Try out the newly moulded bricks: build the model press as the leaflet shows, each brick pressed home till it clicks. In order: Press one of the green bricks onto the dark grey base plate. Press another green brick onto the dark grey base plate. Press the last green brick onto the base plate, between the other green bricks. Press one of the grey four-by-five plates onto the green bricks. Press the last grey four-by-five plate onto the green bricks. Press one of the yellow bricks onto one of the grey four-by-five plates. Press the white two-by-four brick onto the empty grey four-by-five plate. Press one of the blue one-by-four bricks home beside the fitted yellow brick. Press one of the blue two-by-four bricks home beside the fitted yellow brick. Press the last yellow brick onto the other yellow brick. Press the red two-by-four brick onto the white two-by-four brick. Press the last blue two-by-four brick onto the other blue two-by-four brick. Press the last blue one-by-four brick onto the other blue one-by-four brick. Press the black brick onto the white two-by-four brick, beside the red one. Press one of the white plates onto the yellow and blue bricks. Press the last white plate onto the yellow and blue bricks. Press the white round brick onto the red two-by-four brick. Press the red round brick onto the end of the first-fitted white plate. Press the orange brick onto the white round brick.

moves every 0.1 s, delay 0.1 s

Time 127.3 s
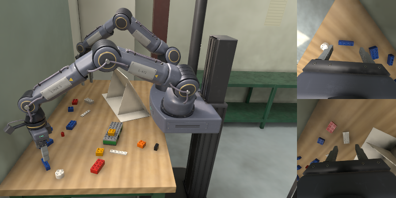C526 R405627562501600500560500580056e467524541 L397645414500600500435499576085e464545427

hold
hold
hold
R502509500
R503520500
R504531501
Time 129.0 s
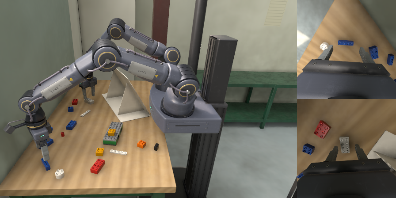C526 R406652563500600500559500580056e458537543 L397645414500600500435499576085e464545427

R501510499e495511497
R501512499
R500511498
R500509499 L501498500
R500507499
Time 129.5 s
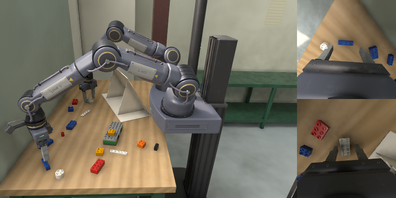C526 R406657562500600500559500580056e456542542 L397645414500600500435499576085e464545427

hold
hold
R501499500
R501500500500500500460
R501500500500500500460
R501499501500501500460
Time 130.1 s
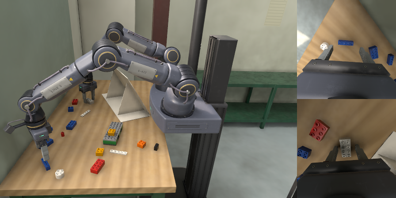C526 R406658562500600500559500580056e456542542 L397644414500600500435499576085e464545427

R501499501500501500460
R501499500500500500467
hold
hold
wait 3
R500490501
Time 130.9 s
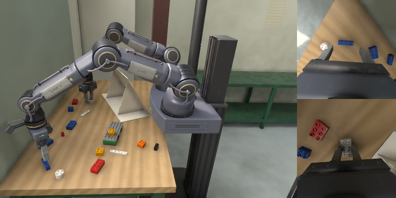C526 R406658562500600500560500580030e456542542 L397644414500600500435500576085e464545427

R500480501
R500472496499502500500
R502470489499505500500
R503472478500507500500
R504476468500508500500
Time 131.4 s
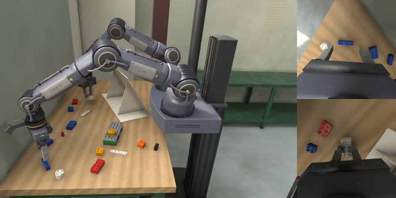C526 R406647559500600499563501577030e461534539 L397644414500600500435500576085e464545427

R503484463500508499500
R503489463500509499500
R503493463500510500500
R504494462500510500500e509501472
R506495460500510500500e510502471
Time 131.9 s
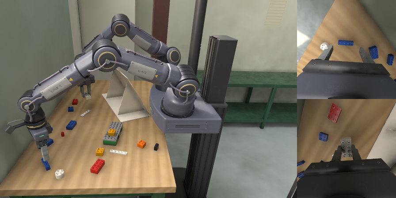C526 R407640542501600499574500567030e466531528 L397644414500600500435500576085e464545427

R508494458500510500500e512501471
R510495460499510500500e513501474
R511496462499510500500e513501476
R512498466500510500500
R513499467500511500500
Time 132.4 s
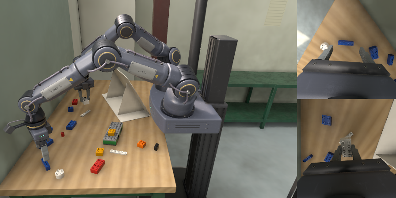C526 R412638519500600499586500551030e474531512 L397645414500600500435499576085e464545427

R516499465500512500500
R518499464500512500500
R521499464500512500500
R524499467499513500500
R528500469499513500500
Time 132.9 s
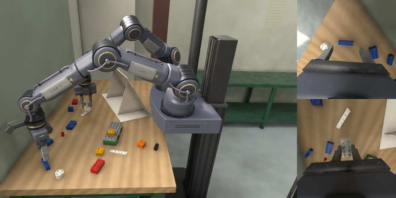C526 R420638502500600499594500534030e482531502 L397645414500600500435499576085e464545427

R530502472500513500500
R531502477500512500500
R533502483500511500500e525498483
R534503486499510499500
R534506488500509499500
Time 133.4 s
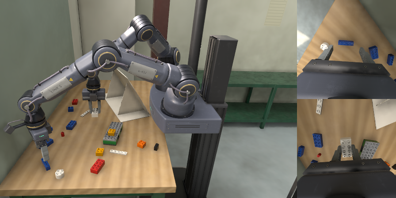C526 R438639488500600499600500510030e498529491 L397644414500600500435499576085e464545427

R534509489500508500500
R535511490500508500500
R535512491500508500500 L501499501
R532511493500506500500
R525508495500505500500
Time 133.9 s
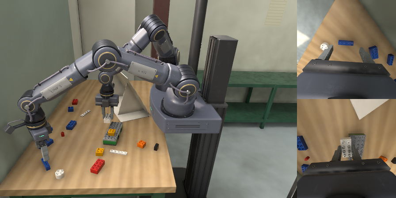C526 R453644483500600499600500496030e507528487 L397645414500600500435499576085e464545427

R518505497
R511503499500502499500
hold
hold
hold
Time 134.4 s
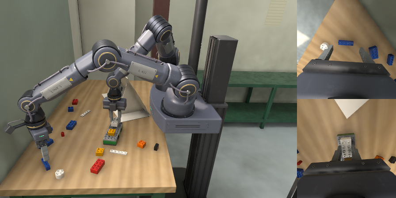C526 R462647481501600499600499490030e512528486 L397645414500600500435499576085e464545427

hold
R501501501500500501500
R501503502
R501503502500500501500
R501502502
R501501502
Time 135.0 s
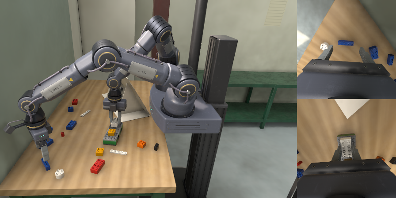C526 R461648482500600499600500490030e511529485 L397645414500600500435499576085e464545427

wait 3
R501500500
hold
hold
R502500501
hold
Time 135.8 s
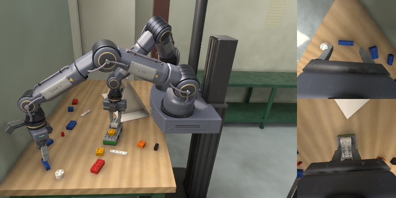C526 R461648482500600499600500490030e511529485 L397645414500600500435499576085e464545427

R501501501
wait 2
R501500501
hold
R501501501
hold
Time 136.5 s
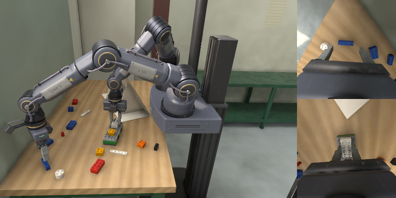C526 R462649482500600499600500490030e511529485 L397645414500600500435499576085e464545427

hold
R501500501
R501501501
hold
R502500500
hold
hold
R501500501
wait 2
R501502501
R501505501
R501507501
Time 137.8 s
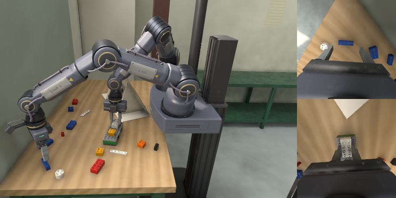C526 R462650482500600499600500490030e511530485 L397645414500600500435499576085e464545427

R501509501
R501511501
hold
R501510501
hold
R501511501
hold
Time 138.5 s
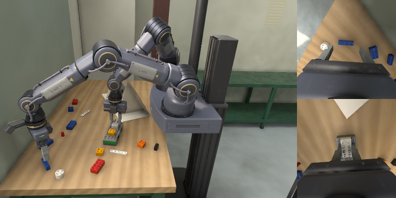C526 R462650482500600499600500490030e510530485 L397645414500600500435499576085e464546427

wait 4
R501498501
R501497501500500500515
R500497501500500500514
hold
hold
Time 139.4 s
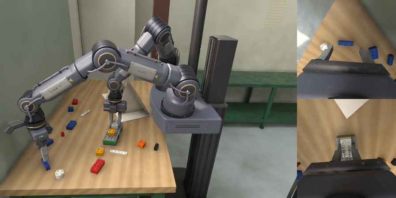C526 R462650482500600499600500490030e511530485 L397645414500600500435499576085e464545427

R501499501
hold
R501499501
R501494501
R501489501
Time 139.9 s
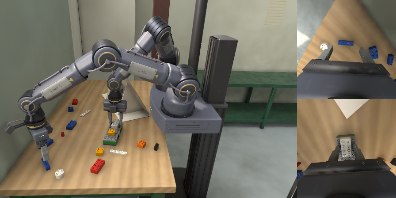C526 R462649482500600499600500490044e511530485 L397644414500600500435499576085e464545427

R501483501
R501481502
R500487502
hold
hold
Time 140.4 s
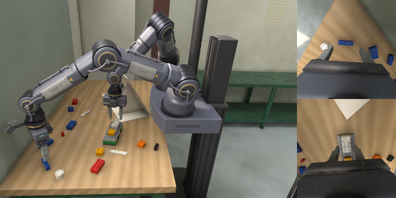C526 R462642482500600499600500490044e514525487 L397645414500600500435499576085e464545427

R501500501
hold
hold
hold
R501500502
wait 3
R491499503500496500500
R480498505500492500500
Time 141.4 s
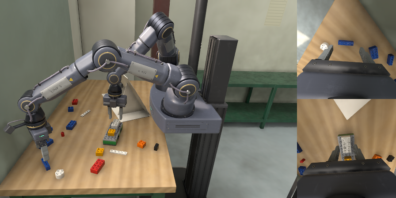C526 R462643482500600499600500491044e512525488 L397645414500600500435499576085e464545427

R470496507500488500500
R464495509500485500504
R464495511499484501500
R468496512499484501511
R471497511500483500500
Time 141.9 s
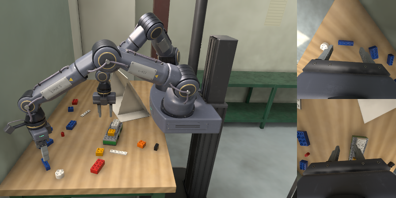C526 R446641485500600499599500512044e501527491 L397645414500600500435499576085e464545427

R472498511500483500518e477508509
R473499513500484501500
R477500516500484501507
R479501517500484500500
R480502519500484500506
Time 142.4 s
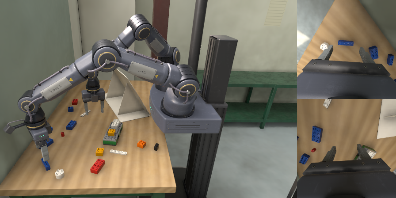C526 R432640491500600499591500541069e490529497 L397645414500600500435499576085e464545427

R482502521500484500500
R484502524500483500507
R485503525499483501500
R486504526499484501507
R487505527500484500500
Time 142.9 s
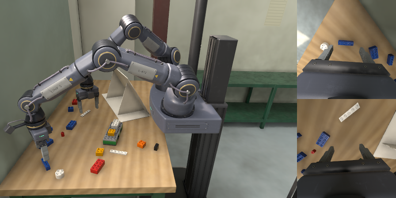C526 R421642504500600499572501569088e477530508 L397645414500600500435499576085e464545427

R488505526500484500507
R486508528500483500500
R486510527500483500500
R488515525500485500500
R491517522500487501500
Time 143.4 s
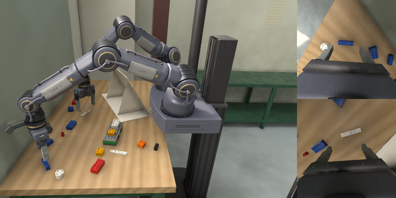C526 R414646516501600499551500586096e470532517 L397645414500600500435499576085e464545427

R494515517500489501500
R496510511500493501504
R499505506500496500500
hold
hold
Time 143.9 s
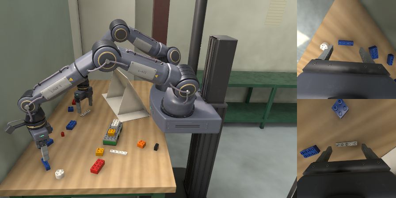C526 R410653523501600499536501593096e464537523 L397645414500600500435499576085e464545427

hold
hold
hold
R500508501
R499516501500501500503
R500518501
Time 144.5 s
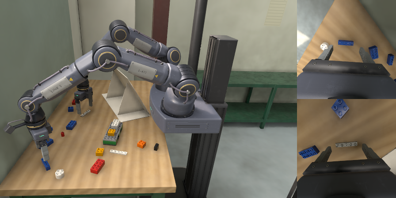C526 R410656523501600499536500593100e463539523 L397645414500600500435499576085e464545427

R500514501
hold
R501502501500500501494
hold
R501500500
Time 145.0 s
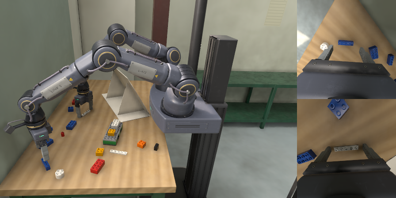C526 R410660523500600499537500593103e462542523 L397645414500600500435499576085e464545427

R501500500500500500504
hold
hold
hold
R502499500500500500460
R502499500500500500460
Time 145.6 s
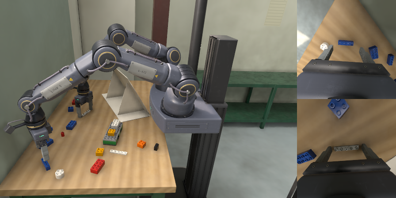C526 R410660523500600499537500593083e462542522 L397645414500600500435499576085e464545427

R501499500500500500460
R501500501500500500490
R501500501500500500490
R501500501500500500490
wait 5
R500489502
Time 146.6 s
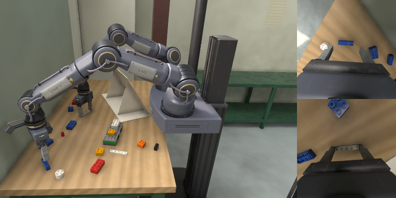C526 R410660523500600499537500593079e462542522 L397645414500600500435499576085e464545427

R499479503e506489499
R497469505500499500500e507484501
R495465509e507483505
R491465513500499500500
R489469516500498500500
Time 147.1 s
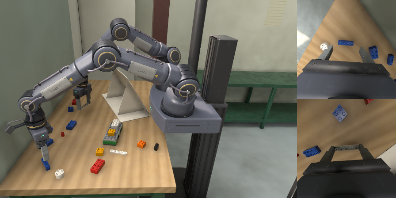C526 R407646526500600500536500593079e465534524 L397645414500600500435499576085e464545427

R485472520
R482475522500498500500
R485483519
R489489515
R495494508
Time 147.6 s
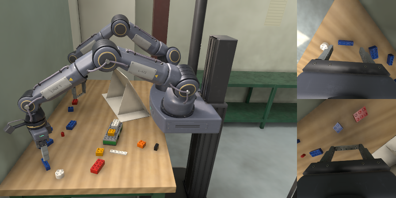C526 R399635536501600500533500594079e464532531 L397645414500600500435499576085e464545427

hold
hold
R501500501
R501500501 L501501500
L502512500
L502523500
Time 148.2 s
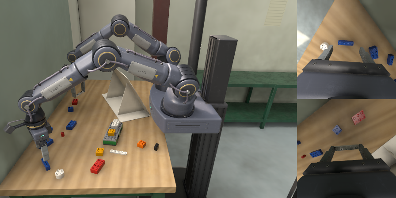C526 R399634536501600500533500594079e464532532 L397645414500600500435499576085e464545427

L502528500
L502525500499499500500
L503520500
L502514501
L501507500
